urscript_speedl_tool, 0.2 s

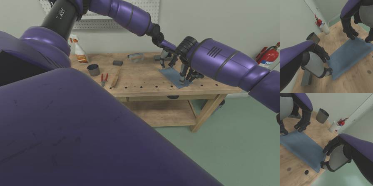R 351 538 654, 2 100 1, 83 -2 55, 46, tips 26 43 217, 42 115 220, 11 117 219, -17 70 116, -38 68 104. L 242 538 867, 3 100 1, -94 3 -34, 46, tips 27 -45 218, 42 -117 219, 11 -117 219, -17 -70 115, -37 -69 104. Camera 590, -1 72 69, 100 1 0

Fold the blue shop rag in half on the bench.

speedl(in_tool([0.004, 0.057, -0.015, 0.13, 0.01, -0.12]), a=5) # right
rq_move(198) # right
set_thumb([0.000, 0.000, 0.000]) # right
set_index([0.000, -0.010, -0.002]) # right
set_middle([0.002, 0.007, 0.000]) # right
set_ring([0.000, 0.000, 0.000]) # right
set_little([0.000, 0.000, 0.000]) # right
speedl(in_tool([0.007, -0.058, -0.020, -0.12, 0.02, 0.08]), a=5) # left
rq_move(202) # left
set_thumb([-0.002, -0.014, 0.000]) # left
set_index([0.000, 0.005, 0.000]) # left
set_middle([0.000, 0.000, 0.000]) # left
set_ring([0.000, 0.000, 0.000]) # left
set_little([0.000, 0.000, 0.000]) # left
